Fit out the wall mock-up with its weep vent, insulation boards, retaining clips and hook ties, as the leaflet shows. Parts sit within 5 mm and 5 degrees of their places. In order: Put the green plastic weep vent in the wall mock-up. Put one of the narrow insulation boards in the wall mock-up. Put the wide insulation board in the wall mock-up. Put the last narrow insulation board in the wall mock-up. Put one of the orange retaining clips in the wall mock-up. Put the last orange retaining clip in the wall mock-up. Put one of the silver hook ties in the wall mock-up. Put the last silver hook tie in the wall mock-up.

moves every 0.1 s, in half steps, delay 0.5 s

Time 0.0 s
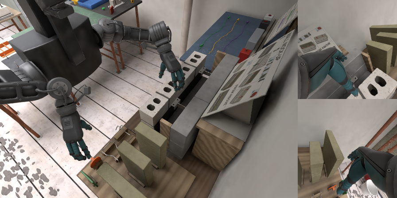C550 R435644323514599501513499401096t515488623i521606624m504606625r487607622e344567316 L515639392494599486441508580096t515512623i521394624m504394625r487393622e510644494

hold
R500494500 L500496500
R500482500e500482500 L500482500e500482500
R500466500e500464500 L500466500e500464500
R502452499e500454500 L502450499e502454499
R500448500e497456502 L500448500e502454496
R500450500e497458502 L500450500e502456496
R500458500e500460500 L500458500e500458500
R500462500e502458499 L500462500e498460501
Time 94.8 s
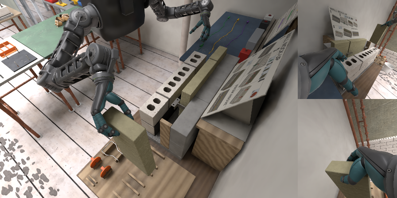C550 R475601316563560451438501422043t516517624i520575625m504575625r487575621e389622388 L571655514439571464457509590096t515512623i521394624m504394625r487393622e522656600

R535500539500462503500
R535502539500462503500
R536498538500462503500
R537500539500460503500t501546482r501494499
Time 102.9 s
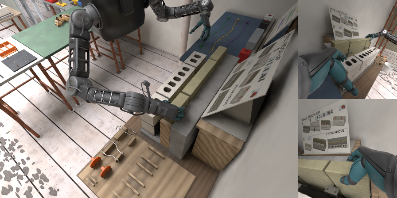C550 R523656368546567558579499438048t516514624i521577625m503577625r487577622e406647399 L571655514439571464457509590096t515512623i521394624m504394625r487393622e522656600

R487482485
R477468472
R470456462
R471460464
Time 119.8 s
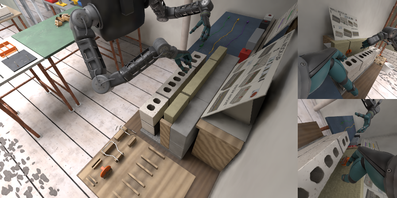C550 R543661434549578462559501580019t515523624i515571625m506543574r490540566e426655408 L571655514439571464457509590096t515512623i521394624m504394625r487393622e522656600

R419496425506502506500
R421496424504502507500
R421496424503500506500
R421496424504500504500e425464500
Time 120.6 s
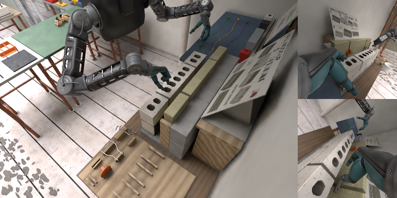C550 R509659402543584467560501580019t515522624i515571625m506543574r490540566e389643399 L571655514439571464457509590096t515512623i521394624m504394625r487393622e522656600

R419498425503500506500
R421502426503502503500
R421510429503502503500
R421520435
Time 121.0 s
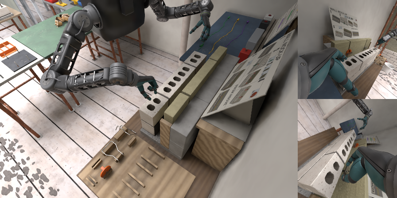C550 R493659389540586469560501580019t515522624i515571625m506543574r490540566e378637399 L571655514439571464457509590096t515512623i521394624m504394625r487393622e522656600

R421530438500500500500
R423540442497500497500
R424548446496500496500
R424558452494502494500
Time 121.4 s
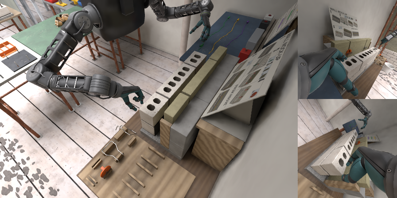C550 R474659371537588472561500579019t515522624i515571625m506543574r490540566e364626402 L571655514439571464457509590096t515512623i521394624m504394625r487393622e522656600

R426566453494502492500
R424570455493502490500
R426570456491500492500
R426570456493500493500e500534520
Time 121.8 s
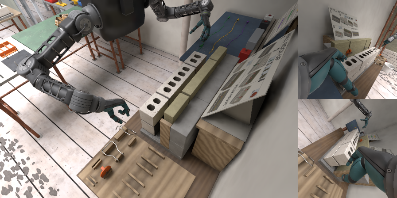C550 R460664359538588471561500579019t515522624i515571625m506543574r490540566e359622405 L571655514439571464457509590096t515512623i521394624m504394625r487393622e522656600

R426570453494502492500e507532513
R426570453493502490500e511532508
R427570455491500492500
R438568457493500493500
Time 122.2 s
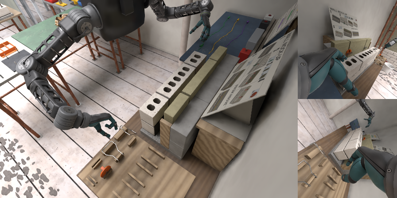C550 R444677349543584468561499579019t515522624i515571625m506543574r490540566e354625410 L571655514439571464457509590096t515512623i521394624m504394625r487393622e522656600

R454564458494502494500
R478560462496502496500
R499552469
R512538479
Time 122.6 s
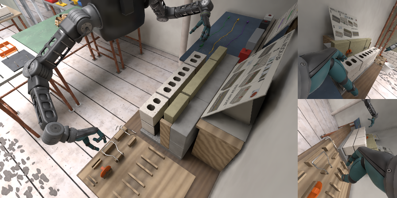C550 R428692340548580463562499579019t515522624i515571625m506543574r490540566e356633414 L571655514439571464457509590096t515512623i521394624m504394625r487393622e522656600

R514524486
R507514493
hold
R500500500
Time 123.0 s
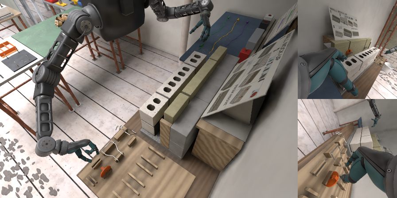C550 R419707330552575460562499578019t515522624i515571625m506543574r490540566e367642410 L571655514439571464457509590096t515512623i521394624m504394625r487393622e522656600

hold
R501500499
R506508494499500499500
R511518491t500505500i500495500
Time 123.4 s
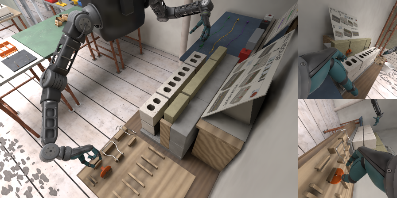C550 R421711328552575460562499578019t515522624i515571625m506543574r490540566e372643408 L571655514439571464457509590096t515512623i521394624m504394625r487393622e522656600

R520526488499500499500t501507499i501493499
R524530484499500499500t500504500i500496500
R522530483t501508498i501492498m500500499r500500499
R518526484t500498500i499501500m500500501r500500501
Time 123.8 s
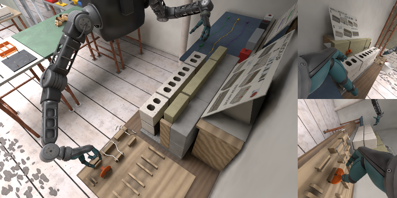C550 R421711327552575460562499578019t515522624i515571625m506543574r490540566e372643408 L571655514439571464457509590096t515512623i521394624m504394625r487393622e522656600

R513518490t500507498i500493498m500500499r500500499
R508512494t499497501i499504501m500500501r500500501
hold
hold
